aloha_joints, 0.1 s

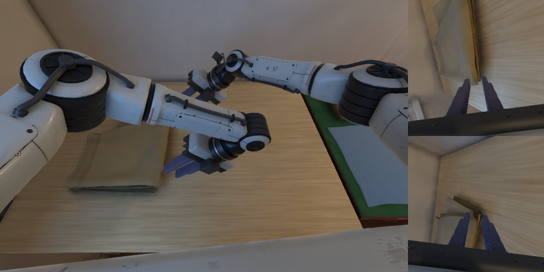R joints 76 17 -96 55 -54 44 22, 618 34 872, 15 70 -70, -3 -71 -71, 30. L joints 86 -14 -116 79 90 -110 88, 367 57 872, 7 70 -71, -8 -70 -71, 30. Torso joints 385. Base. Head -6 54. Camera 142 -7 1344, 58 -6 -81, -10 -100 0
[1.508, -0.244, -2.020, 1.381, 1.563, -1.916, 1.530, 0.23, 1.335, 0.294, -1.682, 0.952, -0.948, 0.763, 0.386, 0.24, 0.385, 0.000, 0.000, 0.000, -0.098, 0.950]

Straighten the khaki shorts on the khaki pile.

[1.595, -0.181, -1.978, 1.499, 1.621, -1.832, 1.558, 0.23, 1.442, 0.282, -1.769, 0.993, -1.010, 0.806, 0.531, 0.24, 0.385, 0.000, 0.000, -0.001, -0.097, 0.950]
